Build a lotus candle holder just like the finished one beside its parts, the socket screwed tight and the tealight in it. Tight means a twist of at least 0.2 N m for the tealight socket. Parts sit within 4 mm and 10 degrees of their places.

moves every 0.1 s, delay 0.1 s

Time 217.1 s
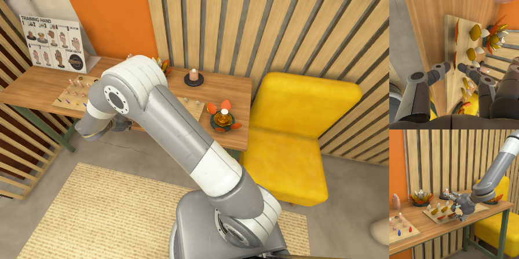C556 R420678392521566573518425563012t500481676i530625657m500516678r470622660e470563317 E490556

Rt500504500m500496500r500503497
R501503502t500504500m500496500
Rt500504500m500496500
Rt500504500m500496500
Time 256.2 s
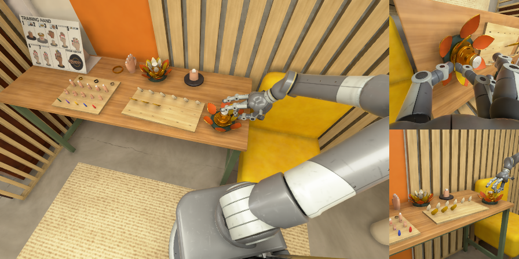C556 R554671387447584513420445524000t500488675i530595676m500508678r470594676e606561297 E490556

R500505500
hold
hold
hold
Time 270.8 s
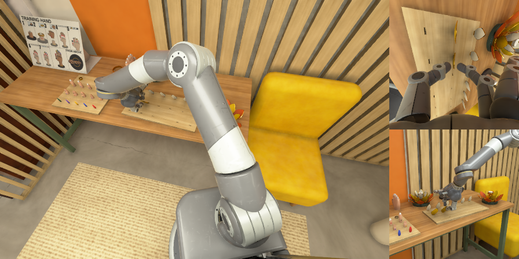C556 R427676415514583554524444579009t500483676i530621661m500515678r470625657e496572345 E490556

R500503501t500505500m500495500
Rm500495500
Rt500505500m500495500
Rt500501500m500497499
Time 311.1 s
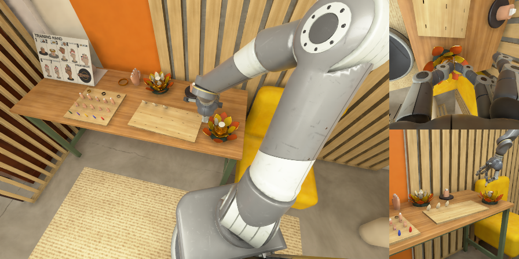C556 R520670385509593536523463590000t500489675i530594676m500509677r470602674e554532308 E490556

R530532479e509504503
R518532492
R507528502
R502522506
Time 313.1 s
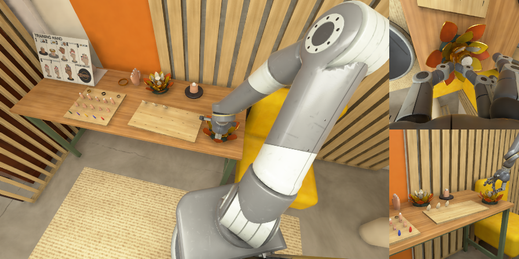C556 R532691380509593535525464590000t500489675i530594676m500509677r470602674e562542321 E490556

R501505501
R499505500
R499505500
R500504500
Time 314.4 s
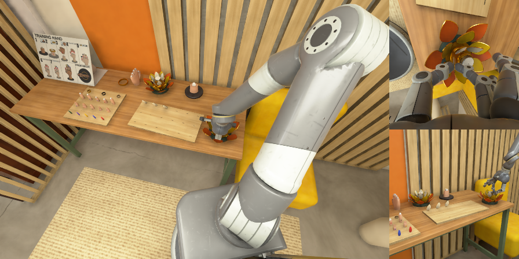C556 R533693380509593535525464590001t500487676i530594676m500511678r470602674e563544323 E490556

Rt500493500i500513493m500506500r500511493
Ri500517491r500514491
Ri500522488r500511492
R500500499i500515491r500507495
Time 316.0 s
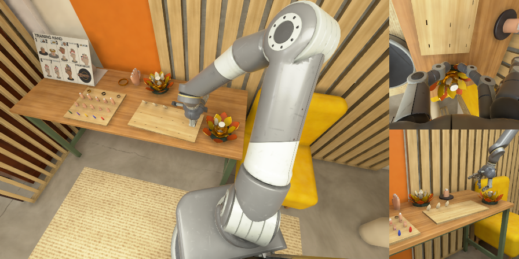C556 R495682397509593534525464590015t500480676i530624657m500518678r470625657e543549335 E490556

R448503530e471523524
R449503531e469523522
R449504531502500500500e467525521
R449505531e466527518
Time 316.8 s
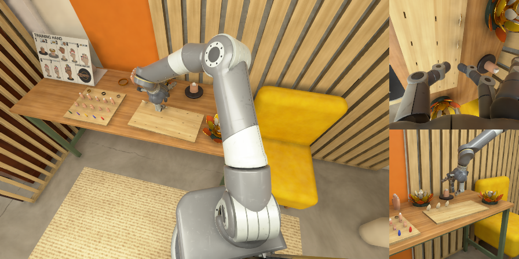C556 R451685423510593535526464590015t500480676i530624657m500518678r470625657e515574353 E490556

R495513510
R501512506
R501507503
hold
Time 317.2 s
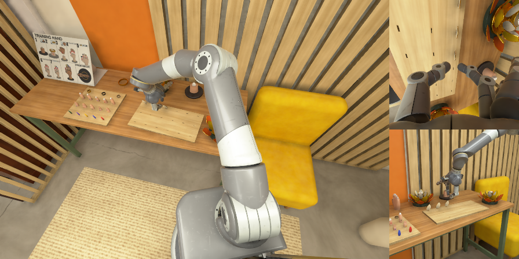C556 R449691427510593536525462589015t500480676i530624657m500518678r470625657e513578354 E490556

hold
hold
hold
hold
R502509504500501500500
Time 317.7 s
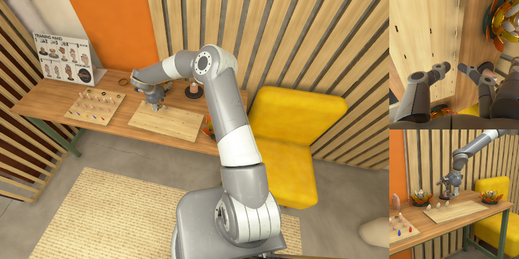C556 R449691427510593537525462589015t500480676i530624657m500518678r470625657e513578354 E490556

R504517508
R504521510
R504521509t500504500m500497500
R503519507t500505500m500496500
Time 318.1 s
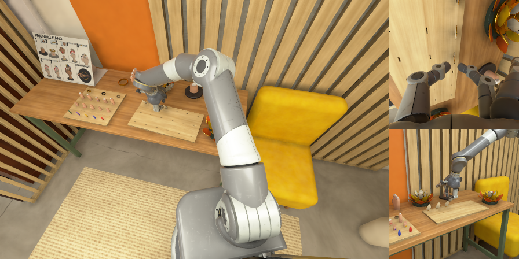C556 R450697431510593536526462589015t500480676i530624657m500518678r470625657e512584357 E490556

R502516506
R501509503t500505500m500496500
R500503501t500505500m500496500
Rt500505500m500496500
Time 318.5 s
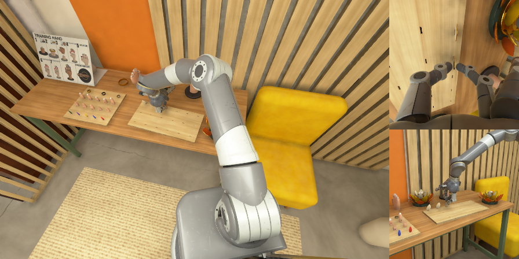C556 R451703432510593536526462589005t500485676i530624657m500514678r470625657e511587358 E490556

Rt500505500m500496500
Rt500504500m500496500
Rt500501499m500497499
R501500500t500504497i500496504m500492496r500497502
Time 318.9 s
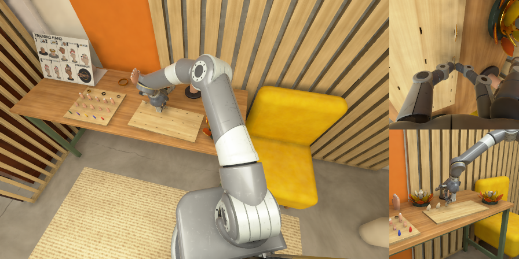C556 R451703433510593536526462589000t500489676i530624657m500511679r470625657e511587358 E490556

R502492499t500508496i500493506m500487493r500493506
R505482497500498500500t500509496i500493506m500487494r500492506e511485497
R519478490499491498500i500492506r500492506
R534479482497484496500i500492506r500492506
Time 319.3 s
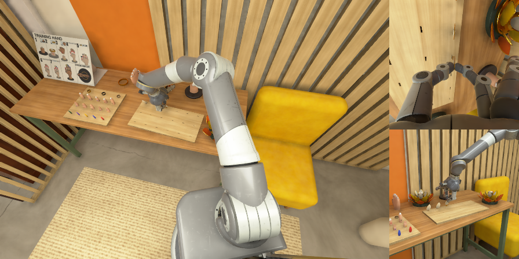C556 R453697431510592537522462590000t500489675i530618663m500509677r470618663e517581356 E490556

R544479476497480495500i500492506r500492505
R548480473497479495500i500492505r500492505
R550482472497480495500i500492505r500492505e548464478
R551484472497481496500i500493504r500492505
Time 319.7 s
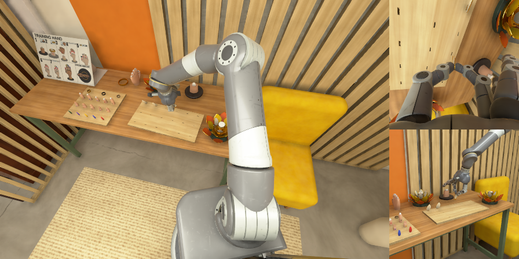C556 R472687421505593536492464593000t500489675i530608670m500509677r470608669e536564349 E490556

R551485472497481497500i500493504r500492505
R551485472497482498500i500494503r500491504
R550487473497484499500e546476466
R550489473497485500500i500496502r500495502e540477463
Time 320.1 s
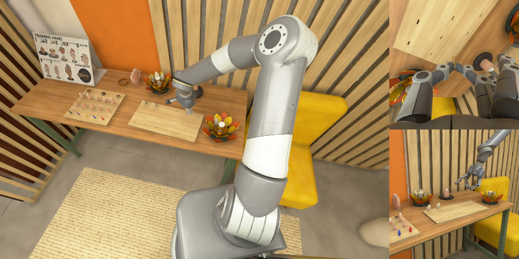C556 R494680409499594535464467587000t500489675i530600674m500509677r470598675e555551335 E490556

R551490473497485501500i500496502e527472456
R551491472498485501500e519472454
R549493473499487502500e519479457
R547496476498489503500e524487462
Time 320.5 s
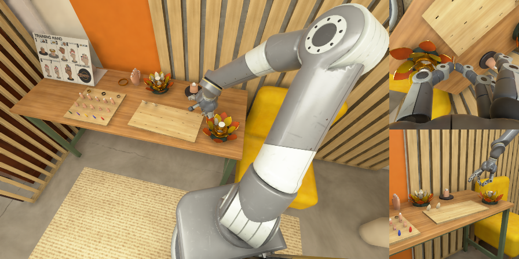C556 R516675396491594531445469578000t500489675i530597676m500509677r470595676e565540316 E490556

R545500477498490504500e530495466
R545503477499491505500e536502467
R544508477499492505500e540509470
R539517481499493505500e542517478
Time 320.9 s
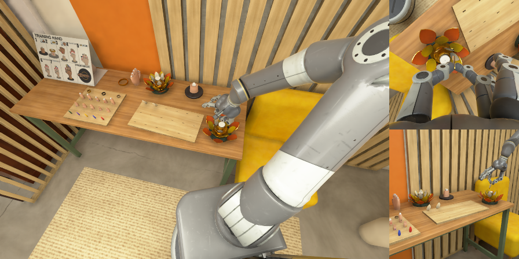C556 R536675386481594528436466569000t500489675i530596676m500509677r470595676e580541302 E490556

R528523487499494504500e537521489
R512525496e521517504
R500523503e504510515
R494520505e496505517
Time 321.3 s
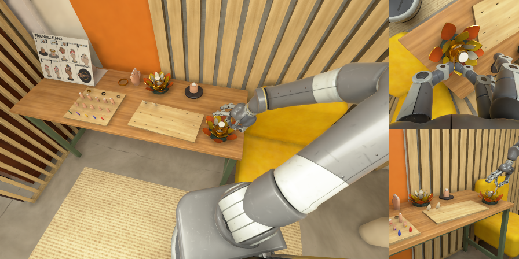C556 R545684382474593526433463565000t500489675i530596676m500509677r470595676e590549304 E490556

R495515504e495503513
Re497500505
R500502500500500500500
hold
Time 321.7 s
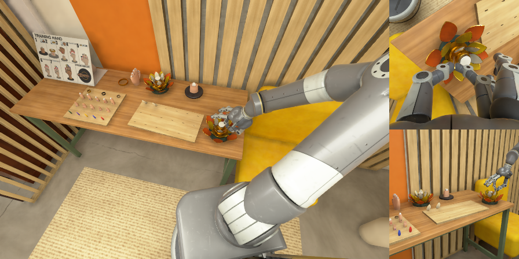C556 R544689383474593525433464565000t500489675i530596676m500509677r470595676e590550307 E490556

hold
hold
hold
hold
hold
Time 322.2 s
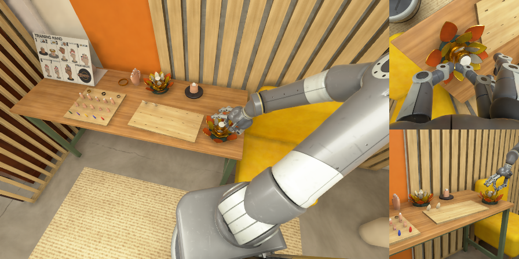C556 R544689383474593525433464565000t500489675i530596676m500509677r470595676e590550307 E490556

hold
R500503501
R501505501500499500500
R501505502
R501505502
R500505502
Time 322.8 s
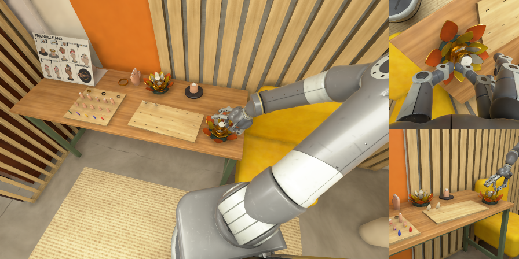C556 R545690383474593525433464564000t500489675i530596676m500509677r470595676e590552309 E490556

R500505502
R500505501
R499504500
R499504499
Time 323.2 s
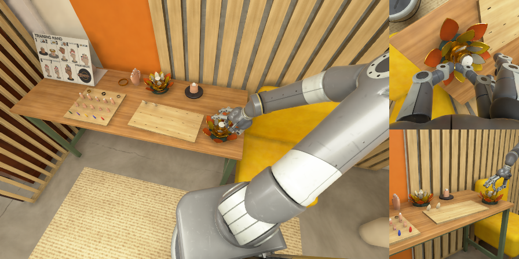C556 R545692384474593525433464564000t500489675i530596676m500509677r470595676e590553310 E490556

R500504499
R500503500
hold
hold
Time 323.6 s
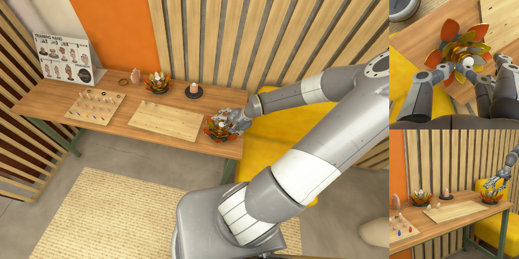C556 R545693384474593525433464564000t500489675i530596676m500509677r470595676e590553311 E490556

Rt500506497i500499500m500491496
R500501500t500502499m500497499
Rt500499500i500501500m500501500
Rt500498500i500501500m500502500
Rt500497500m500503500
Rt500495500m500504500
Rt500492500i500514492m500506500r500514493
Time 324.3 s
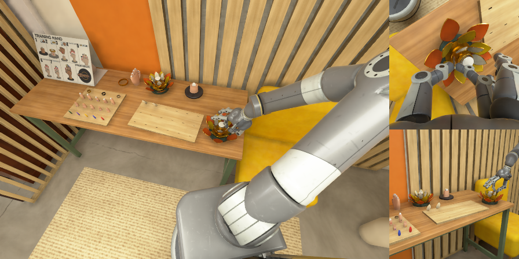C556 R545693384474593525433464564003t500486675i530596676m500513677r470595676e590553311 E490556

Ri500517490r500520489
Ri500516490r500522486
R500499500i500515489r500516489
R502491497i500512490r500511491
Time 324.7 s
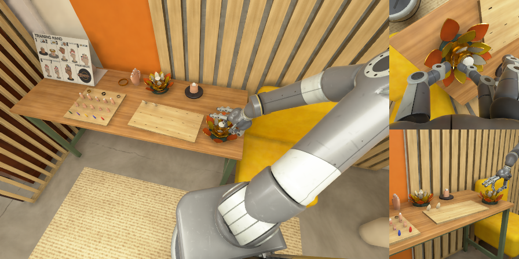C556 R545693384474593525433464564014t500480675i530614665m500518678r470618663e590553310 E490556

R504483495i500510492
R501479495500501500500r500502498
R494480499500503500500r500505496
R476486508500507500500m500501501r500505496
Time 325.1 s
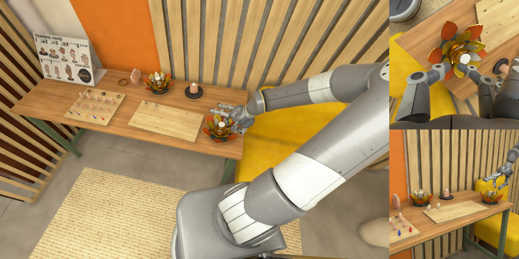C556 R545684382475593526434464566015t500480675i530625657m500518678r470621661e588547303 E490556

R460494516500511500500r500504496e463485520
R452499520500513500500e460489526
R453500520500513500500r500502498e459491525
R454500519501512500500r500503497e459493524
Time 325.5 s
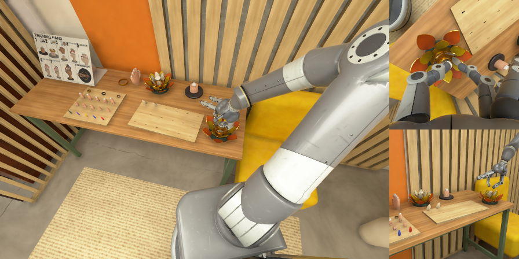C556 R526681390480593530448464577016t500479675i530625657m500519678r470621660e571542314 E490556

R453501519501512500500e461497523
R452501520501513500500r500504496e465501522
R451502521501513500500e469506523
R449502522501513500500e466508523
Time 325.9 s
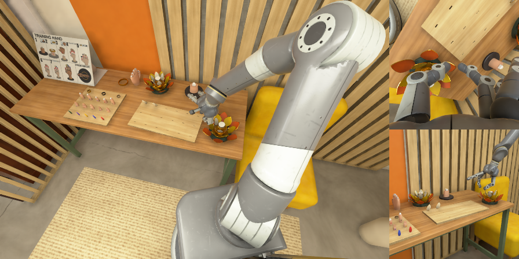C556 R505682399486593534463463586016t500479675i530625657m500519678r470621660e556544326 E490556

R446502522501514500500
R444502523501515500500
R443502524501515500500
R444502525501515500500
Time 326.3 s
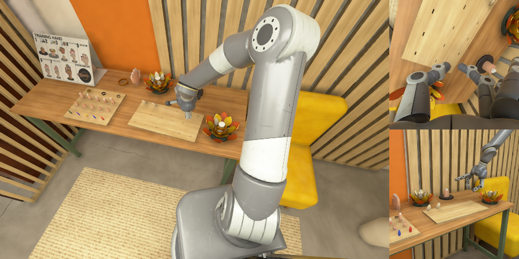C556 R480682409494593536484463592016t500479675i530625657m500519678r470621660e537550337 E490556

R443503524501515500500e459522521
R443503524501515500500
R444504525501515500500
R444505525501515500500
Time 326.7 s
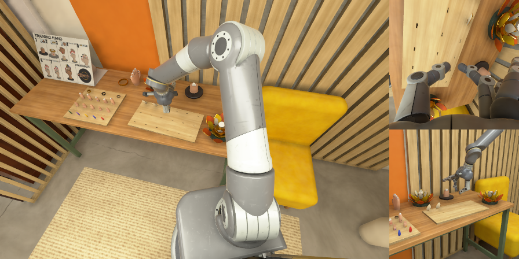C556 R455683420502593537505463593016t500479675i530625657m500519678r470621660e517562346 E490556

R447506524501514500500
R451506523501513500500
R463509519501510500500
R477512514501506500500
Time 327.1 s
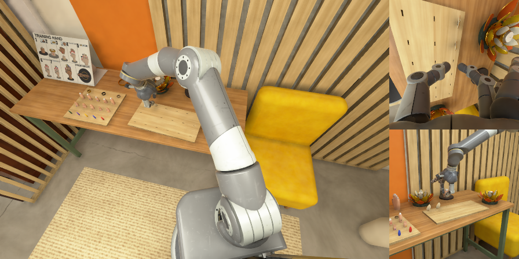C556 R434686430510593535524463590016t500479675i530625657m500519678r470621660e497579349 E490556

R490514510501503500500
R498513507
R501509504501500501500
R501504502
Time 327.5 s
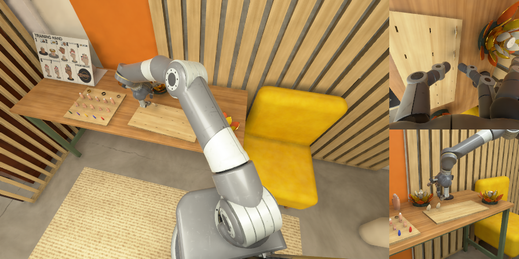C556 R432691433511593536526463589016t500479675i530625657m500519678r470621660e493586351 E490556

hold
R501501500
hold
hold
R501509504500500499500e500507502
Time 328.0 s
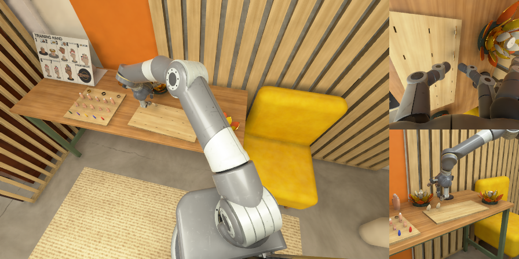C556 R432691433510593536526462589016t500479675i530625657m500519678r470621660e493586351 E490556

R501517507500500498500e497516504
R502522508
R502520508t500503501m500495500r500503497
R502518507501500500500t500504501m500494500
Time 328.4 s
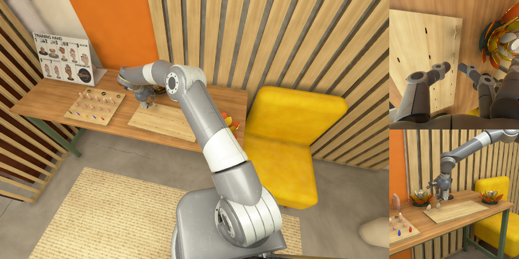C556 R433698436512593536526462589016t500480675i530625657m500519678r470621660e492594353 E490556

R502516506m500494499
R501510503t500505500m500494500
Rt500506500m500494500
Rt500506500m500495500
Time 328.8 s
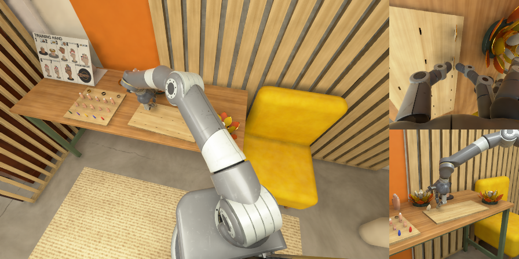C556 R433703438512592536526462589004t500484676i530625657m500512678r470620661e491597353 E490556

Rt500506500m500496500
Rt500502499m500496498
Rt500505497i500496503m500490495r500502499
R500499500t500508495i500493506m500484492r500497502
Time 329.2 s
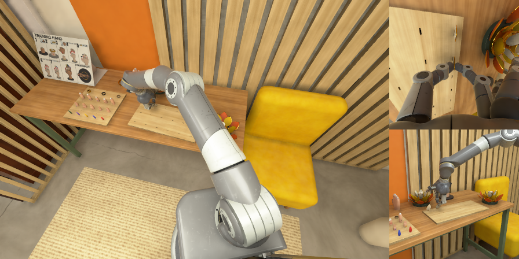C556 R433703438512592537526461589000t500488677i530624657m500509679r470620661e491597353 E490556

R502491500500499499500i500493506r500493505
R506481498499495498500t500509496i500492506r500492506
R519475493497485496500i500492506r500492506
R534474488495474493500i500492506r500492505
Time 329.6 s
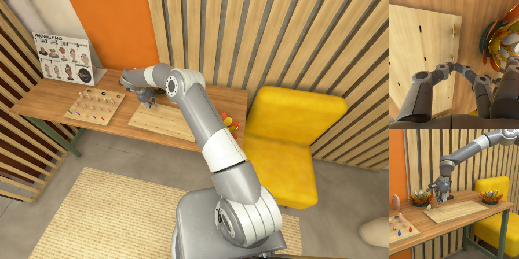C556 R435697437512592536519462590000t500488675i530615665m500508678r470614666e496589353 E490556

R546476485493468491500i500492505r500492505e548455499
R551478482492465490500i500492505r500492505e553459496
R554481481492464491500i500493505r500492505e556462492
R556482480492464492500i500492504r500492504e557466489
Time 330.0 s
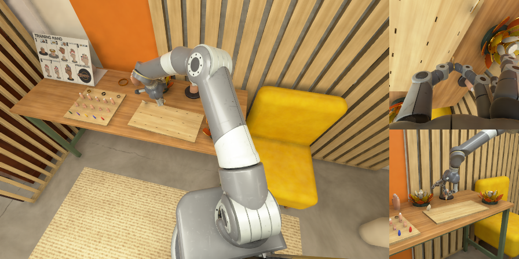C556 R455686430507594533468471590000t500488675i530606671m500508678r470604672e518570351 E490556

R557484480493465493500i500495502r500495502e558471487
R557486480493467495500i500500499r500497501
R558487480493468497500i500497501r500496501
R558488480493469498500i500495502
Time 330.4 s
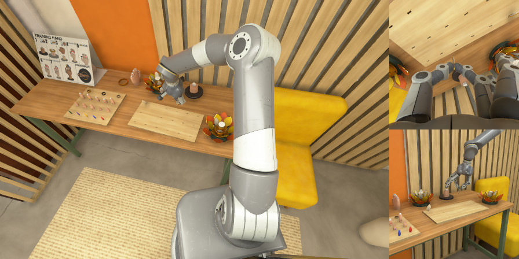C556 R480679421500596527424483562000t500488675i530601673m500508678r470598675e543559344 E490556

R557491481493472500500
R556493481494474501500e559498478
R556494482494475503500
R557495481494476504500
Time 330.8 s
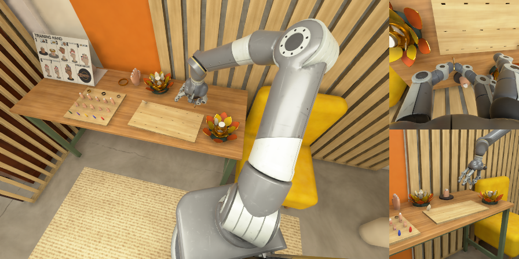C556 R505674412491598517404487525000t500488675i530596676m500508678r470594676e568557334 E490556

R557498481494477505500
R558501480494479507500
R559505480494481509500e551523474
R559509481494482510500e547528476
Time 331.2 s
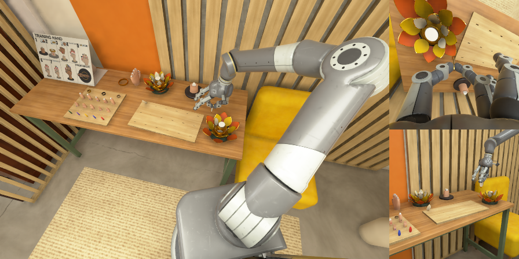C556 R530673403479598504402479493000t500488675i530596676m500508678r470594676e591563323 E490556

R551516483494485509500e538529483
R540523485495489508500
R522526490496493506500
R505526495
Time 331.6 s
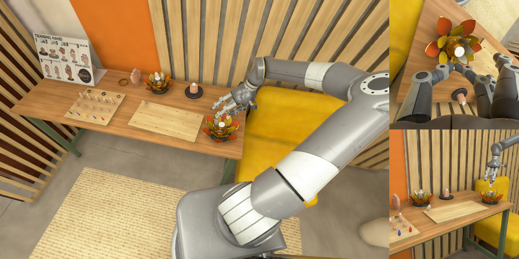C556 R550680396466594492410465475000t500488675i530596676m500508678r470594676e604576318 E490556

R495522498
R493518498
R496511499
hold
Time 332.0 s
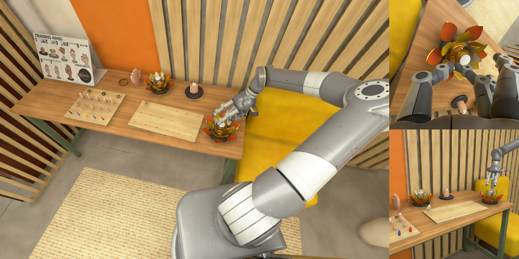C556 R548689395465593490410464475000t500488675i530596676m500508678r470594676e605580321 E490556

hold
hold
hold
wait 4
R500503500499502500500
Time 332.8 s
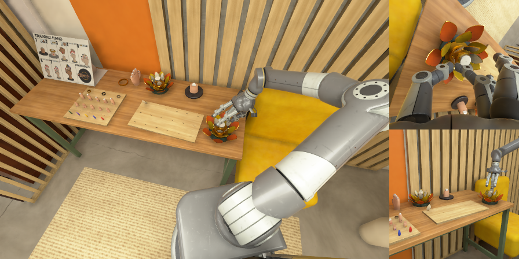C556 R548689395465593490410464475000t500488675i530596676m500508678r470594676e605580321 E490556

R499505500497505500500
R499505501
R499505501
R499505501
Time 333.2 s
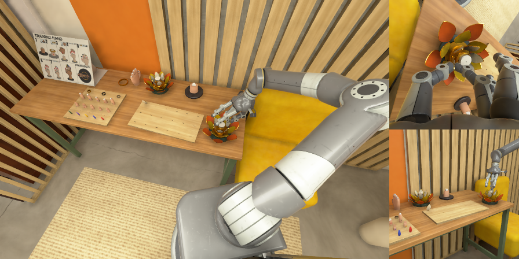C556 R548690395465593489409463480000t500488675i530596676m500508678r470594676e604581322 E490556

R498505501
R499505501
R500504500
R500504500
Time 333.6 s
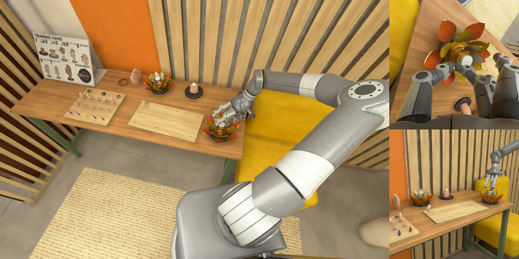C556 R547692395465593489409463480000t500488675i530596676m500508678r470594676e604582323 E490556

R500504500
hold
hold
hold
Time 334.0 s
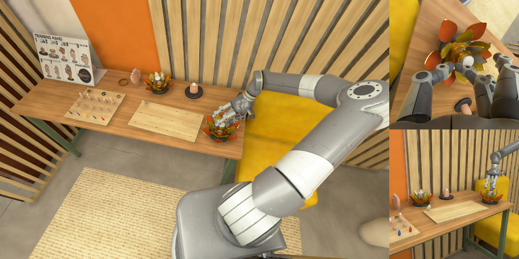C556 R547693395465593489409463480000t500488675i530596676m500508678r470594676e604582323 E490556

Rt500504498m500493497
R499500500t500501500m500499500
Rt500498500m500501500
R500500500t500497500m500503500
Rt500496500m500503500
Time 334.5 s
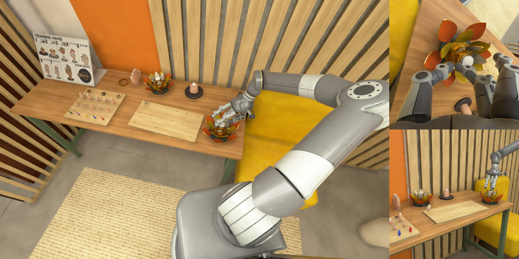C556 R547693395465593489409463480000t500487676i530596676m500510678r470594676e604582323 E490556

Rt500492500i500508496m500508500r500509496
Rt500494500i500516491r500519490
Ri500517490
Ri500516490r500516489
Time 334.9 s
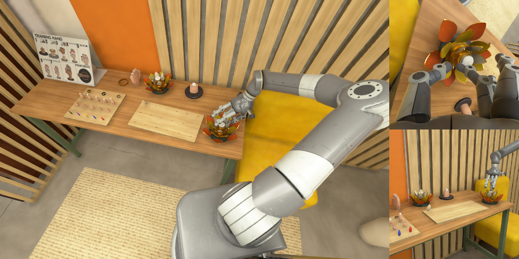C556 R547693395465593489409463480013t500480676i530606670m500517678r470606670e604582323 E490556

R500500500t500499500i500512491m500502500r500513490
R503492501i500510492r500511492
R506482502500501500500i500507494
R504478503499504499500i500505496r500503497
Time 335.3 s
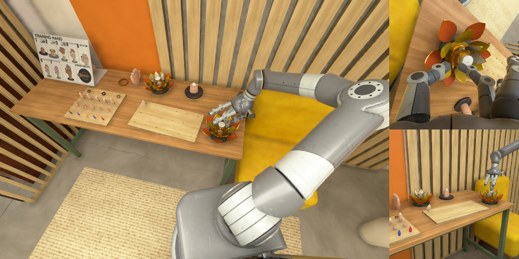C556 R548690396465593489409463480016t500479676i530621660m500519678r470623658e604579321 E490556

R496480505498509499500
R477487510498519499500r500501499e483478503
R460494512497528498500r500503497e470470511
R450498513496531498500r500503497e455462516
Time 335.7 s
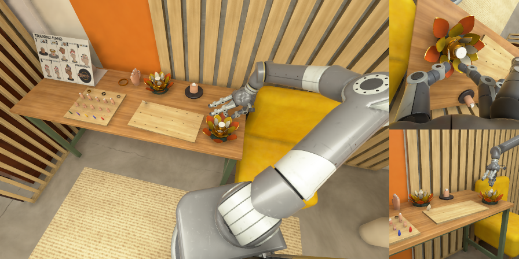C556 R542682399465593495406465501016t500479676i530625657m500519678r470621661e596570323 E490556

R448499514497532498500r500505496e449463517
R448500515498532498500r500503497
R447501515499531498500
R447502514500529498500r500504496
